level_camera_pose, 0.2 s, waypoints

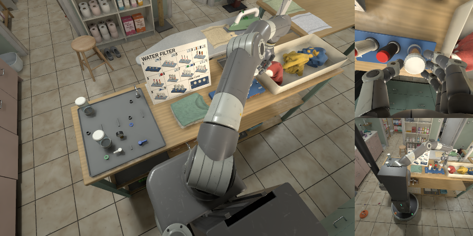R 465 731 757, -1 100 1, 86 0 51, 54, tips 0 -37 176, 30 32 177, 0 40 179, -30 31 177. Base. Head -26 60. Camera 888, 0 87 50, 100 0 0
R616683439499600501586500551054t500500500i500500500m500500500r500500500 B500500500 E500500

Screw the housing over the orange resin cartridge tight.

R616683440500600500595500469039t500507499m500492499r500499500
